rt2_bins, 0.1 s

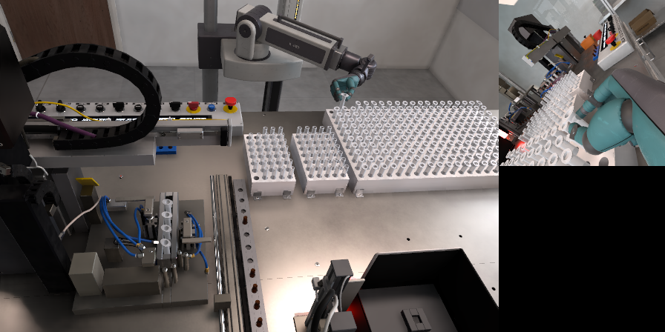R 505 263 118, 98 -16 -12, -17 -99 -4, 0, tips 17 39 121, 16 61 122, 7 32 70, -8 28 64, -17 31 56. Camera 1540 -258 822, -70 14 -70, 12 99 8

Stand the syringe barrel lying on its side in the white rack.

0 128 128 124 128 128 128 255 128 128 128 128 128 128 128 128 128 128 128 128 128 128 128
